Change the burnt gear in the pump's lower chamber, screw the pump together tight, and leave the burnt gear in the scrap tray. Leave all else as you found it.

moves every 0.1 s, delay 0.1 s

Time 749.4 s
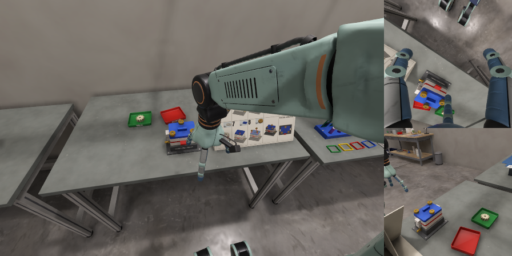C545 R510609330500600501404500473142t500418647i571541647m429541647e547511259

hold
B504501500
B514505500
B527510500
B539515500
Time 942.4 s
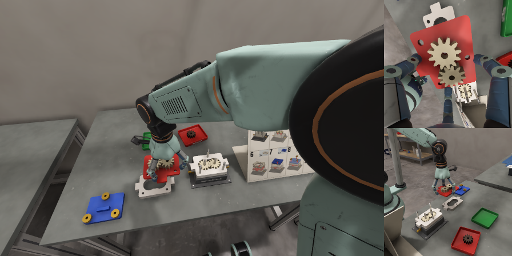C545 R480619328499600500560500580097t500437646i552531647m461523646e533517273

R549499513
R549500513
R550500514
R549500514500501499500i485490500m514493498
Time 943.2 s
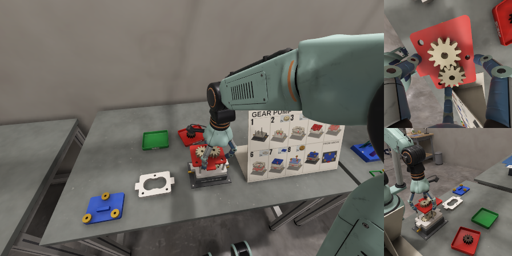C545 R521619339499600500561500579097t500437646i552531647m461523646e544513267

R505505502
hold
R500500500
hold
hold
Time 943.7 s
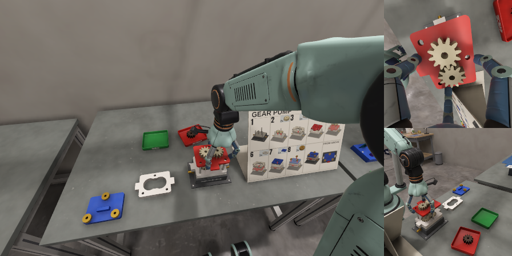C545 R523621339500600500561500579097t500437646i552531647m461523647e544513268

R500502500
R500505501500499501500
R500507501
R500507500500499500500
hold
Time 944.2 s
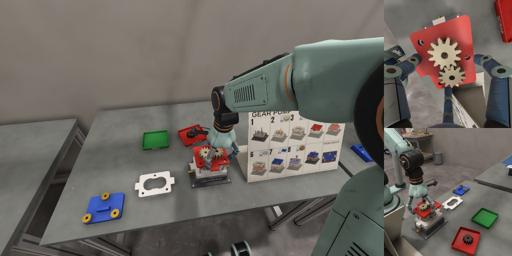C545 R523623340500600500561500579097t500437646i553531647m461523647e544514269

hold
hold
R500504500
R500507500
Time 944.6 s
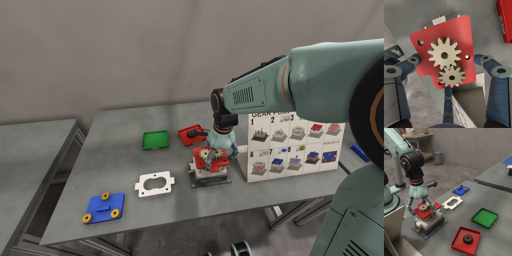C545 R523624340500600500560500580097t500437646i553531647m461523647e544514270

R500508500
R500507500
hold
hold
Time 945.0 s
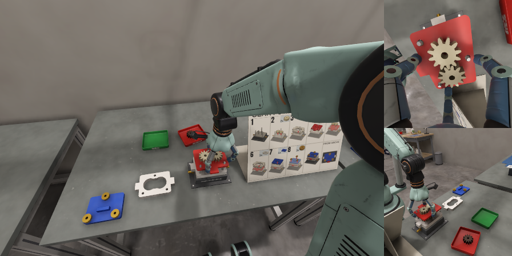C545 R523628340500600500560500580097t500437646i553531647m461523647e543515272

hold
R500506500
R500512500i485491500m514492497
R500513500
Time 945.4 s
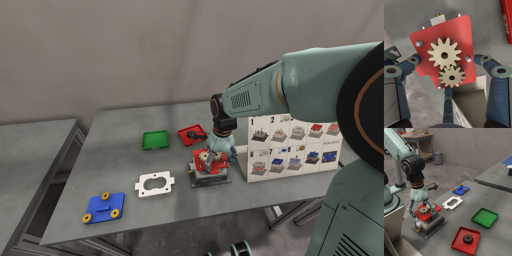C545 R523629340500600500560500580097t500437646i553531647m461523647e543515273

R500512500
R500512500
R500510500
R500505500
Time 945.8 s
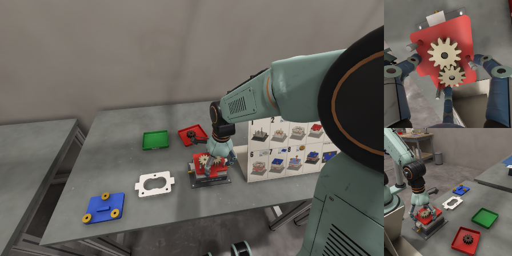C545 R523635340500600500560500580097t500437646i552531647m461523646e542516276

hold
hold
R500500499t500509501i489493500m511494498
Rt500503500i496498500m504498499
R500500500t500499500i501501500m499500500
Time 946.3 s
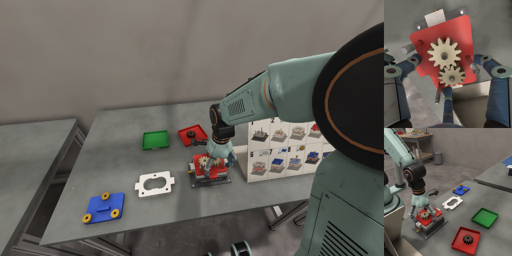C545 R523636340500600500560500580097t500437646i553531647m461523646e542517277

Rt500497500i502502500m497501500
Rt500495500i504502500m496502500
Rt500485499i515508500m475514500
Rt500490500i512506500m478512500
Rt500497500i505502500m484509499
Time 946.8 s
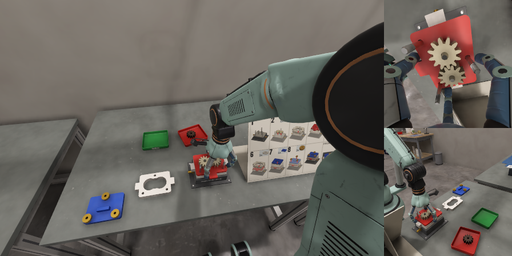C545 R523636340500600500560500580113t500429646i559535647m453528647e542517277

Rt500504501i497498500
hold
Rt500502500
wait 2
R500492500t500501500i499499500m503498501
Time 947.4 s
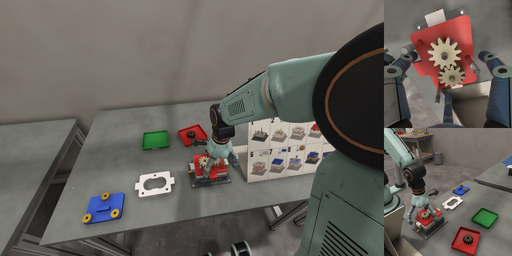C545 R523636340500600500560500580129t500428647i563537647m437537646e542517277

R500482500t500506501i493496501m508495502
R500469500t500501500i499499500m503498500
R499461500t500505501i493496501m507496501
R496466499500502500500t500499500i499499500m500500499
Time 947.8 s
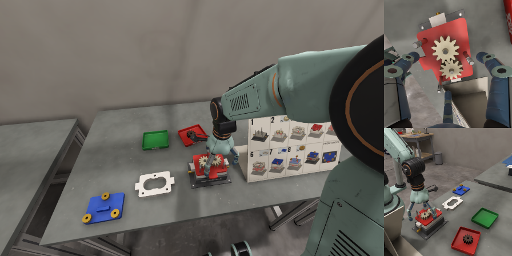C545 R523628340500600500560500580120t500431647i559534648m442533648e543515272

R489476498500504500500t500505501i493496501m506496501
R475489495500508500500t500498499i503502499m496502499
R462497492499512500500
R453500490499514500500
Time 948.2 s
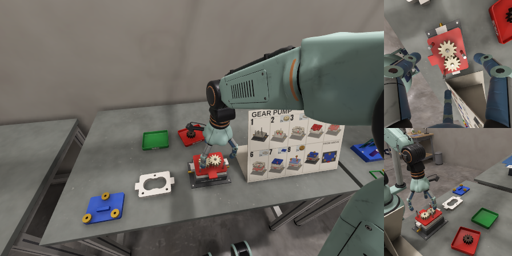C545 R517617338500600501566500576113t500434648i555532648m445531648e544513267

R450501490500516500500
R449500489500516500500
R448500488500516500500m499501500
R448500489500516501500
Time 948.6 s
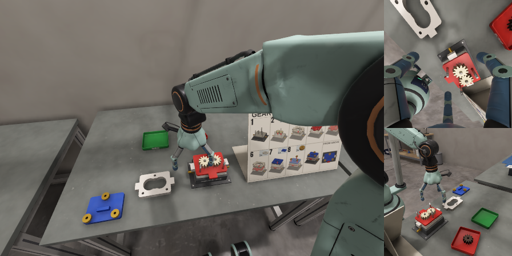C545 R496617333501600500581499558122t500430647i560535647m441534647e539515270

R448501489500517501500
R449503489500516501500
R449506489500516501500
R454517490500515501500
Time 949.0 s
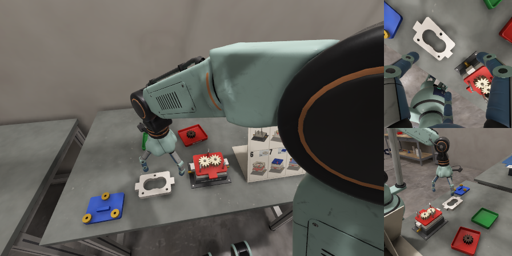C545 R473618328501600500593499536123t500430646i560535647m440535647e530518275

R462529492500512501500
R475539495500508501500
R488544498500504501500
R497535499
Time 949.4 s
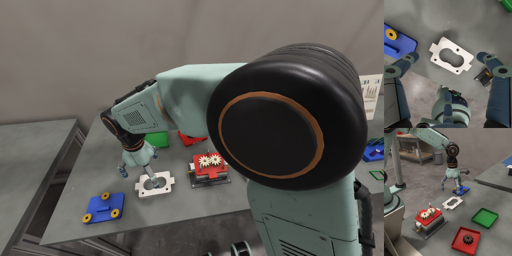C545 R456629324501600500598499519123t500430646i560535647m440535647e518524281

R500523500
R500511500
hold
hold
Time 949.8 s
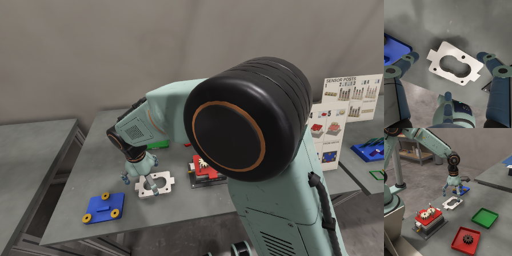C545 R455640324500600500598500518123t500430646i560535647m440535647e514528284

hold
hold
R501506500
R501513500
R500519500
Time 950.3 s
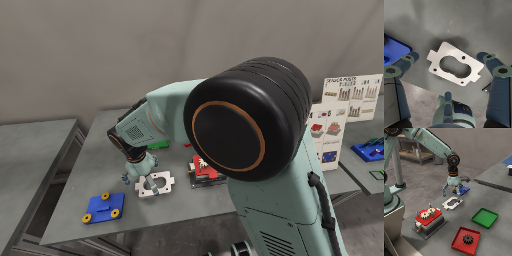C545 R455641324500600500598500518123t500430646i560535647m440535647e513528284

R500522500
R500520500
R500515500
hold
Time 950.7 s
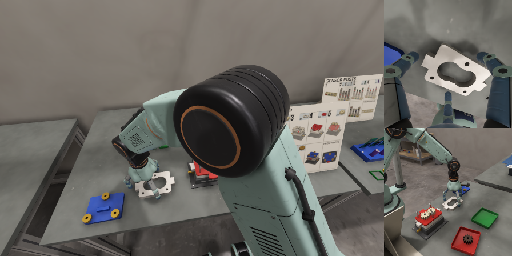C545 R455650324500600500598500518123t500430646i560535647m440535647e510532287

R501502500
hold
R500500500
hold
